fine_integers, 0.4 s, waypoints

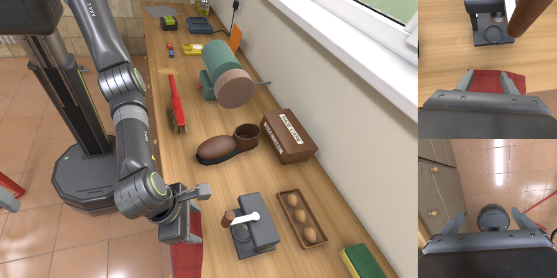R 598 47 1012, 0 0 -100, 0 -100 0, 110. L 686 458 929, 9 49 -87, 98 -19 0, 61. Camera 824 392 1436, -59 25 -77, 25 96 12
59790,4730,101221,31400,-15,-22,11000,68608,45770,92936,-21214,-17529,-5671,6114

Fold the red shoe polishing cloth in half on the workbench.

59806,4750,101174,31407,-7,-17,11000,68573,45850,91494,-21219,-17530,-5673,6114
